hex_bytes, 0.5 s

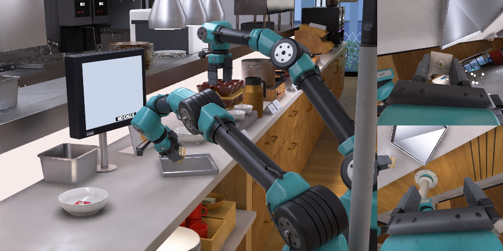R 121 313 2116, 0 100 0, 58 0 81, 94. L -54 552 1913, 55 72 42, 2 -51 86, 43. Camera 666, 0 23 97, 100 2 0

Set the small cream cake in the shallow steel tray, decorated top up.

8007FF80080080080000078792E91C87F9F0C52930
